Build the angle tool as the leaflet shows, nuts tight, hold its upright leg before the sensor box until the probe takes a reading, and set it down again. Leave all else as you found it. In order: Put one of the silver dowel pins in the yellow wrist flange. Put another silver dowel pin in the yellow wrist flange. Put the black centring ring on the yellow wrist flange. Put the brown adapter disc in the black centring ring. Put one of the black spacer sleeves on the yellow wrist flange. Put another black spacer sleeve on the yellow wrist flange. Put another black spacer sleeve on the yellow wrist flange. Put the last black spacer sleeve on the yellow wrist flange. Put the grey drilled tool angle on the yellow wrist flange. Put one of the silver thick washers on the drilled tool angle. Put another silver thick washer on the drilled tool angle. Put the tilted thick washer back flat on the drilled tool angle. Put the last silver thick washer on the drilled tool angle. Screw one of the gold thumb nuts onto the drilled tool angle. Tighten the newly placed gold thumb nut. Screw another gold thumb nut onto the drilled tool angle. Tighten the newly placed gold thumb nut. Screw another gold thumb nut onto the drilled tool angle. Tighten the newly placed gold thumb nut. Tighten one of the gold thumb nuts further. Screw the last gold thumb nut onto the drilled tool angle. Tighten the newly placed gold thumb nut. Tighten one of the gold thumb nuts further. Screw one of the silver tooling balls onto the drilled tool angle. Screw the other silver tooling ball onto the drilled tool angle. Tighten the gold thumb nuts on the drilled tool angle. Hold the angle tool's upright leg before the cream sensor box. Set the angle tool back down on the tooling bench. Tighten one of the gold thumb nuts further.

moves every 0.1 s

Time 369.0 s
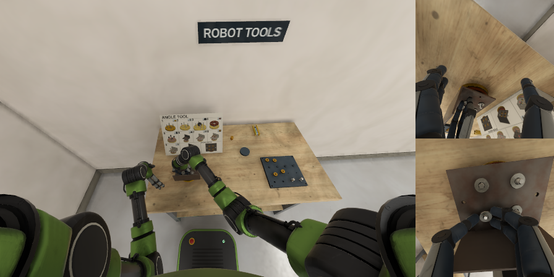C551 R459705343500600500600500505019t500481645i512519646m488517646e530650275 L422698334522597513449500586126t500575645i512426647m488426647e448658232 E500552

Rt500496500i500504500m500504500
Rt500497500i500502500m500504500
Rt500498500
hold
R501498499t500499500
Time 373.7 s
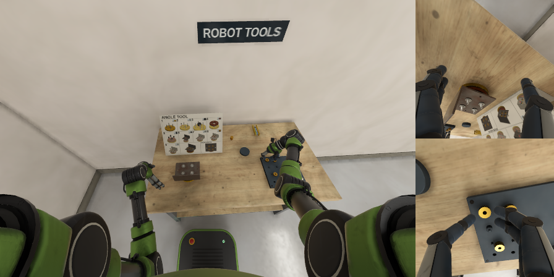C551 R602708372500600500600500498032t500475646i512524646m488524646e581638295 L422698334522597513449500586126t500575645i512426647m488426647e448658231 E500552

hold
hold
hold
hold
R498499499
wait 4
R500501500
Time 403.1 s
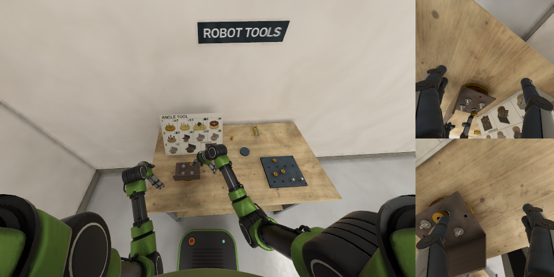C551 R493701350499600501595501468126t500427646i512574646m488574646e545656265 L422698334522597514449500586126t500575645i512426647m488426647e448658232 E500552

R491502491
R490502494t500503501
R490502497t500501501
R489502500
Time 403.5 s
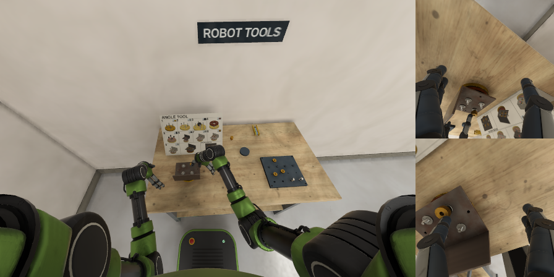C551 R490700349499600501595501468126t500429647i512574646m488574646e544656265 L422698335522597514449500586126t500575645i512426647m488426647e448658232 E500552

R490502503t500499500
R491503506t500498499
R493503508t500497499
R496503510t500497499
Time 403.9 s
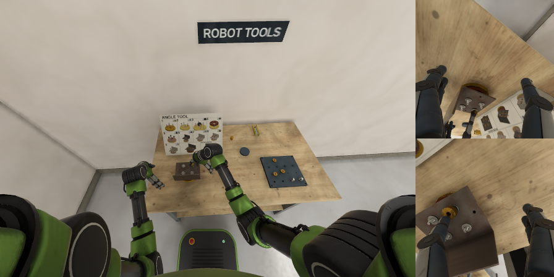C551 R487700350499600501595501469126t500428646i512574646m488574646e542655268 L422698335522597514449500586126t500575645i512426647m488426647e448658232 E500552

R499503511t500497499
R502503511
R504503510t500498499
R507502508
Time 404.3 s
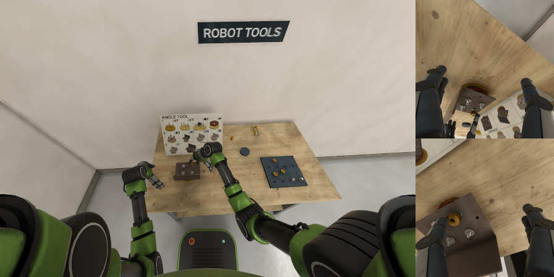C551 R488701354499600501595501469126t500422644i512574646m488574646e542654270 L422698335522597514449500586126t500575645i512426647m488426647e448658232 E500552

R510501506t500502501
R512500503
R513499500t500504502
R513500497t500506502
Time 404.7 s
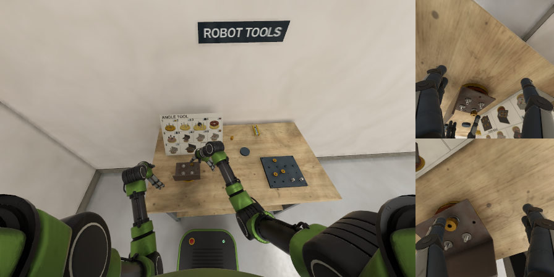C551 R491701355500600501595500469126t500421644i512574646m488574646e542654271 L422698334522597513449500586126t500575645i512426647m488426647e448658232 E500552

R512500494t500506503
R509501490t500507503
R507501487t500507503
R505501486
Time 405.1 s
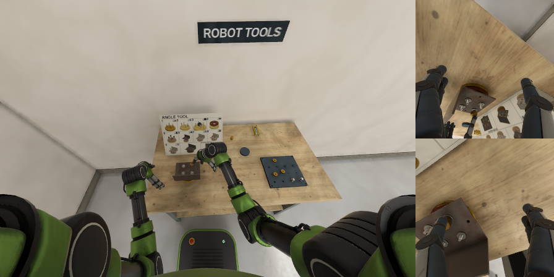C551 R493701353499600501595501469126t500423645i512574646m488574646e544655268 L422698334522597513449500586126t500575645i512426647m488426647e448658232 E500552

R502501485t500507503
R499501486
R496501487t500507503
R493502489
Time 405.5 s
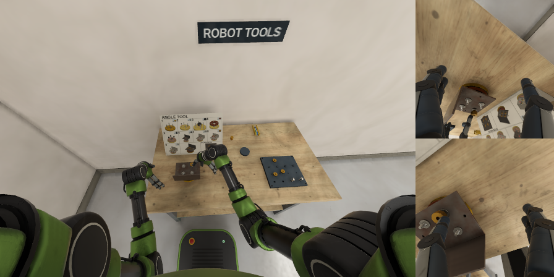C551 R493701350499600501595501468126t500428647i512574646m488574646e545656265 L422698334522597514449500586126t500575645i512426647m488426647e448658232 E500552

R491503490
R489503493t500501500
R488503496
R487503500t500499499
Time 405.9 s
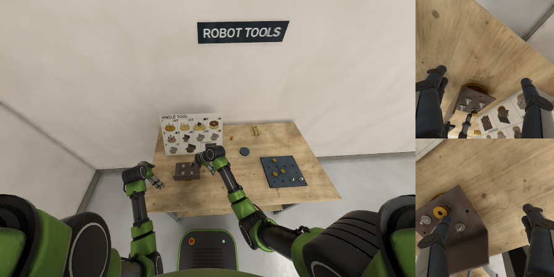C551 R490701348499600501595502468126t500430647i512574646m488574646e544656264 L422698335522597514449500586126t500575645i512426647m488426647e448658232 E500552

R488503503t500498499
R490502507t500496499
R492502509
R495502511t500496499
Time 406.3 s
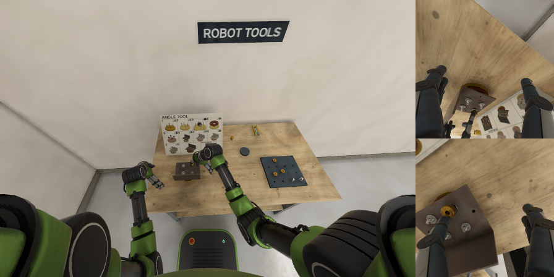C551 R487701350499600501595501469126t500425646i512574646m488574646e543655267 L422698335522597514449500586126t500575645i512426647m488426647e448658232 E500552

R498502510
R501501508
R502501505
R502500503
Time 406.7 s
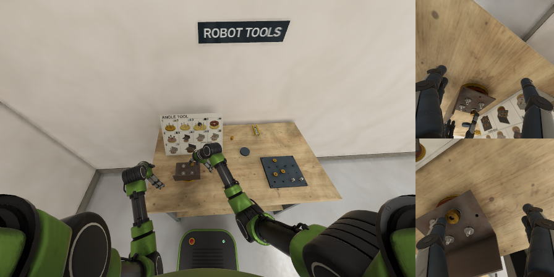C551 R487701352500600500595500469126t500422644i512574646m488574646e542654269 L422698334522597513449500586126t500575645i512426647m488426647e448658232 E500552

Rt500503501
Rt500504501
Rt500505502
Rt500505502
Rt500506502
Rt500506503
Rt500506503
Rt500506503
Rt500507503
R501501499
R500503500t500507503
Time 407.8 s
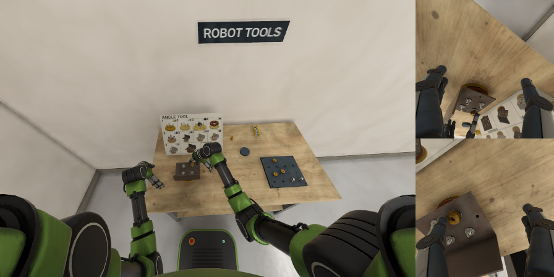C551 R487701353500600501595500469126t500423645i512574646m488574646e542654270 L422698334522597514449500586126t500575645i512426647m488426647e448658232 E500552

hold
R501504501t500508503
R503503502
R506503504
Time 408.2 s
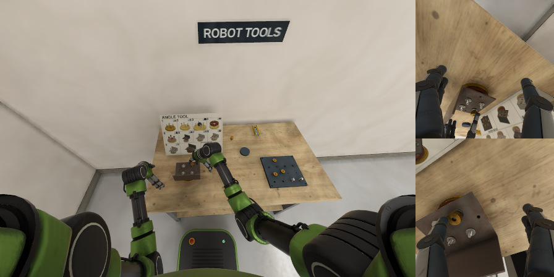C551 R486701354499600501595501469126t500425646i512574646m488574646e541654270 L422698335522597514449500586126t500575645i512426647m488426647e448658232 E500552

R509503506
R511503506
R513503504
R515503501
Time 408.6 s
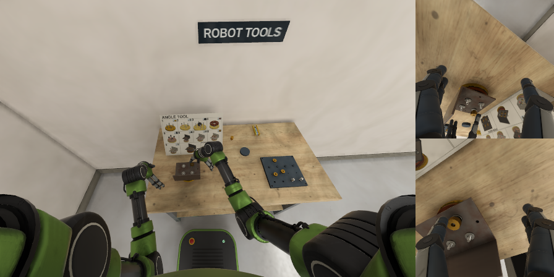C551 R489702356499600501595501469126t500424645i512574646m488574646e542654271 L422698334522597513449500586126t500575645i512426647m488426647e448658232 E500552

R515502497t500508503
R515502493
R513501489t500508503
R510501486
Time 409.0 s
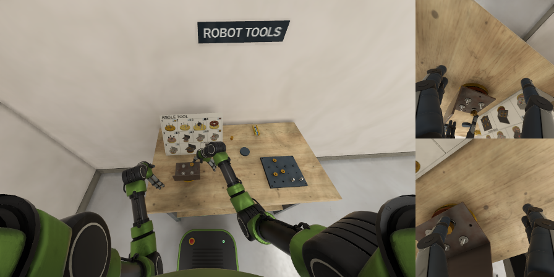C551 R493702355500600501595501468126t500427646i512574646m488574646e543654269 L422698334522597513449500586126t500575645i512426647m488426647e448658231 E500552

R505500485t500503501
R502499484t500501500
R499499485t500496498
R497498487t500494498
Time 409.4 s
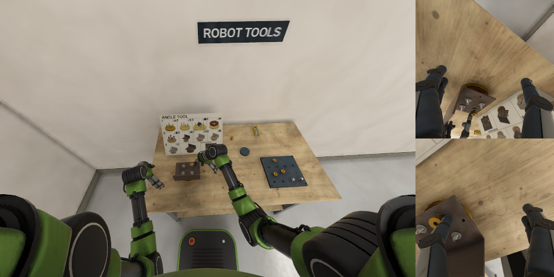C551 R494702351500600501595500469126t500431647i512574646m488574646e545655266 L422698334522597514449500586126t500575645i512426647m488426647e448658232 E500552

R494500488t500494498
R491499490t500494498
R488499492t500494498
R486499495t500492497
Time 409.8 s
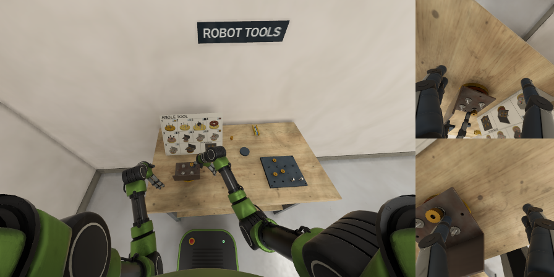C551 R492702348501600500595500469126t500430647i512574646m488574646e544656264 L422698334522597513449500586126t500575645i512426647m488426647e447658232 E500552

R485499500
R485499504t500491496
R487498509
R490499512t500493497
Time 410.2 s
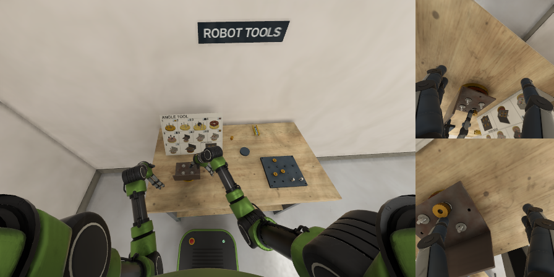C551 R488703348501600500595499470126t500423645i512574646m488574646e543655266 L422698335522597514449500586126t500575645i512426647m488426647e448658232 E500552

R494499514t500496498
R497499514
R501499512t500503501
R504498511t500505502
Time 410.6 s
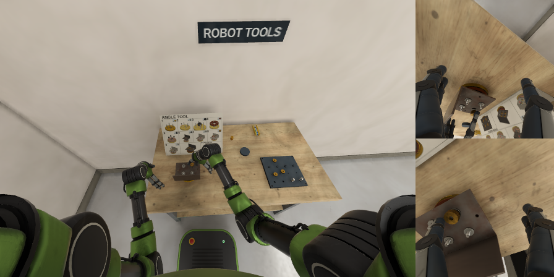C551 R486703352500600500595500469126t500420643i512574646m488574646e541654269 L422698334522597513449500586126t500575645i512426647m488426647e448658232 E500552

R508499509
R511499507t500504502
R514499505
R515500502t500505502
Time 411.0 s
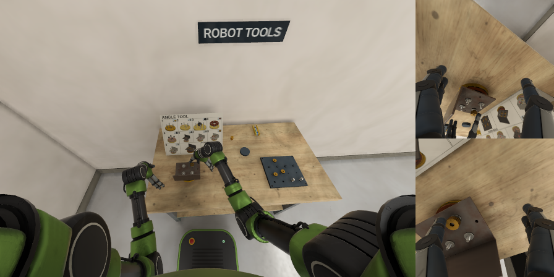C551 R489702355500600500595500469126t500421644i512574646m488574646e542654271 L422698334522597513449500586126t500575645i512426647m488426647e448658232 E500552

R515500498t500507503
R515501494
R513502491t500508503
R511503488t500508503
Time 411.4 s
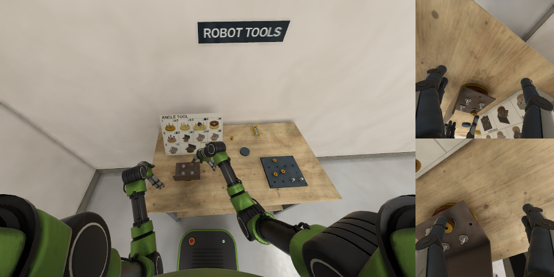C551 R493702355499600501595501468126t500422644i512574646m488574646e543654269 L422698334522597513449500586126t500575645i512426647m488426647e448658232 E500552

R508503486t500508504
R504503483t500508503
R501502482t500508503
R497502482
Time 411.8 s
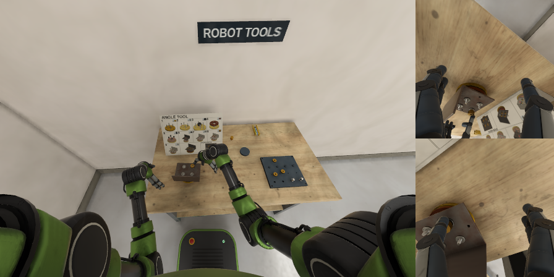C551 R494702352499600501595501467126t500426646i512574646m488574646e545655266 L422698334522597513449500586126t500575645i512426647m488426647e448658231 E500552

R493502484
R489503486t500503502
R486503490
R484504492t500499500
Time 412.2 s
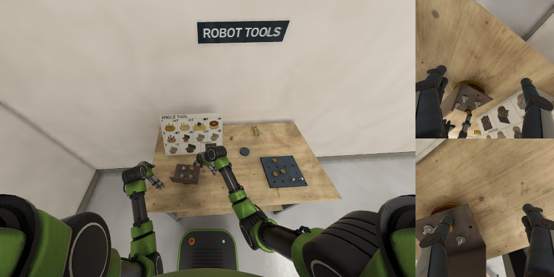C551 R492702349499600501594501467126t500431648i512574646m488574646e545656264 L422698334522597513449500586126t500575645i512426647m488426647e448658232 E500552

R484503496t500497499
R484502500t500495498
R487501504t500493497
R490501508t500492497
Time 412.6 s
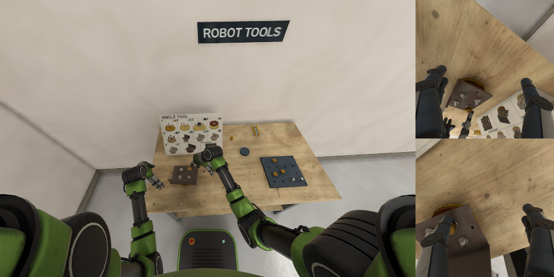C551 R488703349500600501595500468126t500430648i512574646m488574646e543655265 L422698334522597513449500586126t500575645i512426647m488426647e448658232 E500552

R493500510t500493497
R496500511
R499500509t500500499
R501499507t500501500
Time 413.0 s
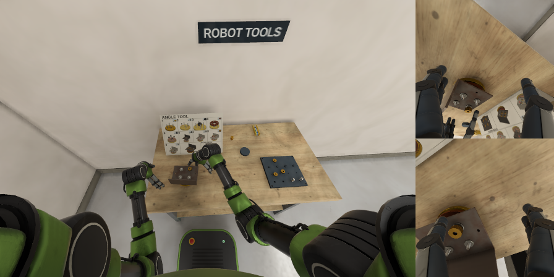C551 R486703352500600500595500469126t500423645i512574646m488574646e542654269 L422698334522597514449500586126t500575645i512426647m488426647e448658232 E500552

hold
hold
R501499500
hold
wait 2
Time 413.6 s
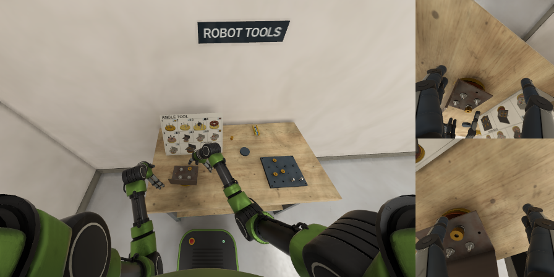C551 R486703353500600500595500469126t500424645i512574646m488574646e541654270 L422698334522597514449500586126t500575645i512426647m488426647e448658232 E500552

R502493499t500505500i500495500m500495500
R503487499t500513500i500488500m500487500
R510482501t500513500i500488500m500488500
R519481504t500512500i500489500m500489500
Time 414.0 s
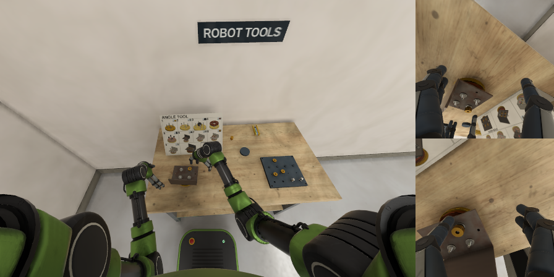C551 R488699354500600500595500469107t500437645i512561647m488562647e541654270 L422698334522597513449500586126t500575645i512426647m488426647e448658232 E500552

R535485508500499500500t500512500i500489500m500489500
R550491509500498500500t500512500i500489500m500488500
R563496510500497500500t500512500i500489500m500489500
R570500511499496500500t500512500i500489500m500489500
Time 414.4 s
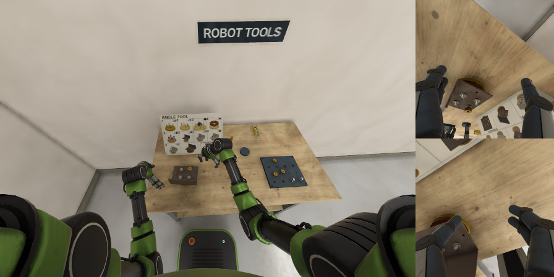C551 R503696357500600500596500471080t500452645i512548647m488548647e545654270 L422698334522597513449500586126t500575645i512426647m488426647e448658232 E500552

R573502512500496500500t500512500i500488500m500488500
R574504512500496500500t500512500i500488500m500488500
R574505511500496499500t500512500i500488500m500488500
R574504510500496499500t500512500i500488500m500488500
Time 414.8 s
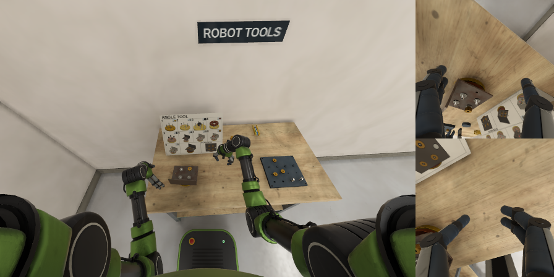C551 R526698361500600500597500475051t500466646i512534647m488534647e551655271 L422698334522597514449500586126t500575645i512426647m488426647e448658232 E500552

R575503510500496499500t500510500i500488500m500488500
R575502509500496500500t500505499i500496499m500496499
R575502509500496499500t500503500i500497500m500497500
R574503508500496499500t500505499i500496499m500496499
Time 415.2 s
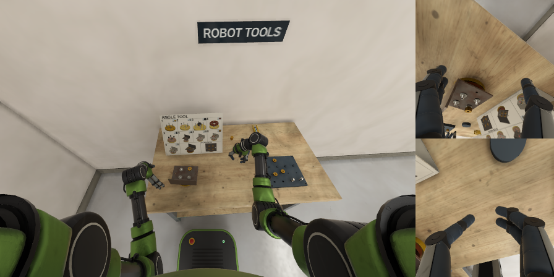C551 R549699364500600500598500480036t500474645i512527647m488527646e557653274 L422698334522597514449500586126t500575645i512426647m488426647e448658232 E500552

R574503509500496499500t500512497i500490498m500490498
R575504509500496499500t500503500i500498500m500498500
R576504509500496500500t500497501
R577505508500496500500t500494502
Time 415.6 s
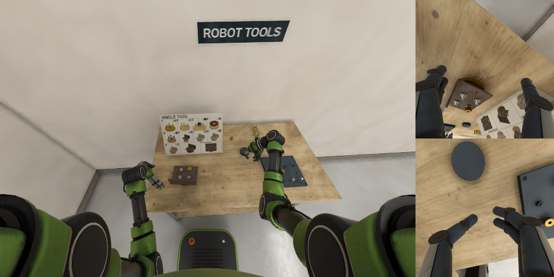C551 R573700368500600500599500484028t500478645i512523646m488523646e564650281 L422698334522597514449500586126t500575645i512426647m488426647e448658232 E500552

R575505508500497500500
R573504509500497499500
R567505507
R562505505500498499500
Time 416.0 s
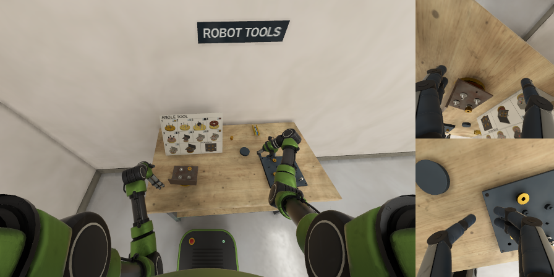C551 R596702371500600500599500487031t500475646i512524646m488524646e575644289 L422698334522597514449500586126t500575645i512426647m488426647e447658232 E500552

R555506501
R548505499
R539508499
R529510500
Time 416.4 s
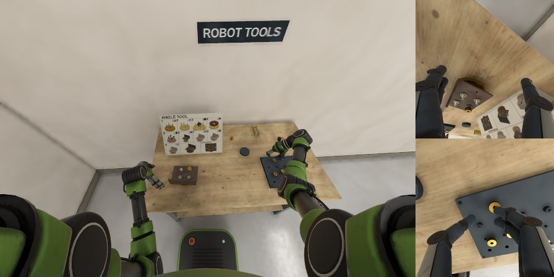C551 R609704371500600500599500488031t500475646i512524646m488524646e584638294 L422698334522597514449500586126t500575645i512426647m488426647e447658231 E500552

R519512500
R511511499
R506507499
R502504498
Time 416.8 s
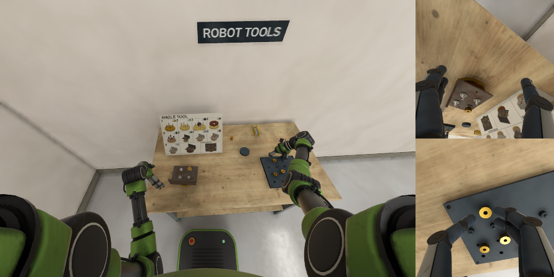C551 R615708371500600500599500488031t500475646i512524646m488524646e587634297 L422698334522597513449500586126t500575645i512426647m488426647e447658231 E500552

hold
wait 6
R498498499
hold
hold
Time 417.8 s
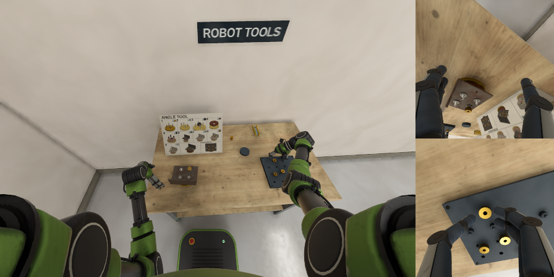C551 R615708371500600500599500488031t500475646i512524646m488524646e587634297 L422698334522597513449500586126t500575645i512426647m488426647e447658231 E500552

hold
hold
R499500499
R499502499
R498505500
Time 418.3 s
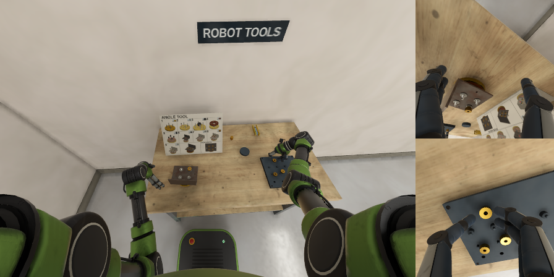C551 R615709371500600500599500488031t500475646i512524646m488524646e587634297 L422698334522597513449500586126t500575645i512426647m488426647e447658231 E500552

R498508500
R499510500
R499510499
R499508499
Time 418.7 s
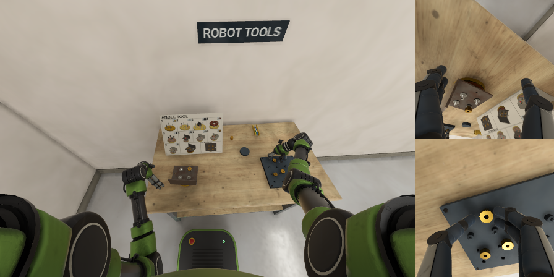C551 R614712371500600500599500488031t500475646i512524646m488524646e588633298 L422698334522597513449500586126t500575645i512426647m488426647e447658231 E500552

hold
R499502499
hold
hold
R499499499
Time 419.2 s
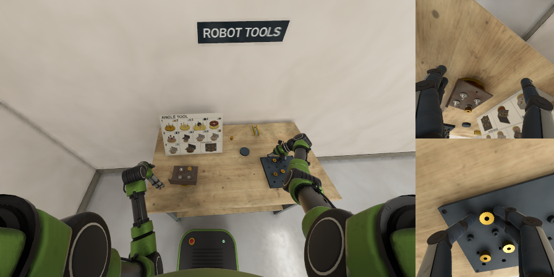C551 R614713371500600500599500488031t500475646i512524646m488524646e588633298 L422698334522597513449500586126t500575645i512426647m488426647e447658231 E500552

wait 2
Rt500505500i500495500m500496500
hold
Rt500505500m500495500
Rt500505500i500495500m500496500
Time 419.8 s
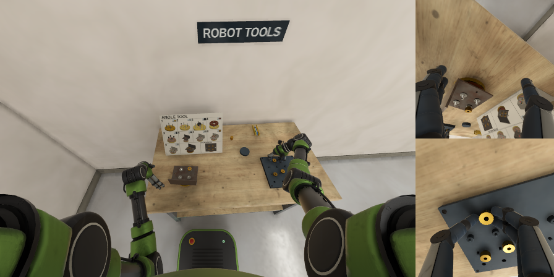C551 R614713371500600500599500488022t500481646i512519646m488519646e588633298 L422698334522597513449500586126t500575645i512426647m488426647e447658231 E500552

Rt500505500i500495500m500495500
Rt500503500i500495500m500495500
Rt500504498i500498499m500498499
Rt500509497i500495498m500495498
Rt500513494i500491496m500491496
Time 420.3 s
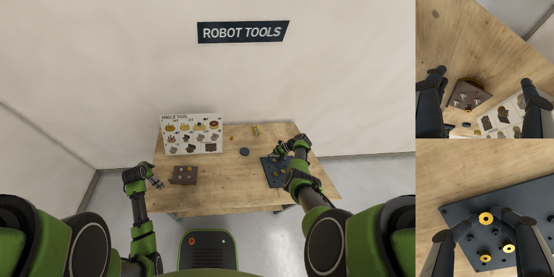C551 R614713371500600500599500488018t500483646i512518647m488518647e588633298 L422698334522597513449500586126t500575645i512426647m488426647e447658231 E500552

hold
Rt500513495i500489496m500489496
Rt500512496
R499498499
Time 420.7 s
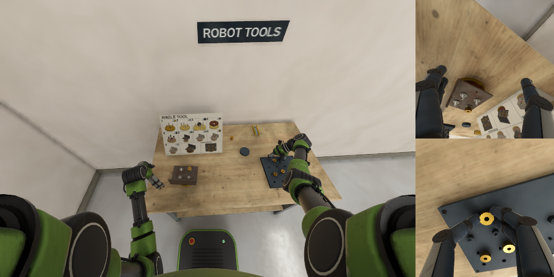C551 R614713371500600500599500488016t500484645i512517646m488518646e588633298 L422698334522597513449500586126t500575645i512426647m488426647e447658231 E500552

R499493499
R499487499
R498480499
R494475498500499500500
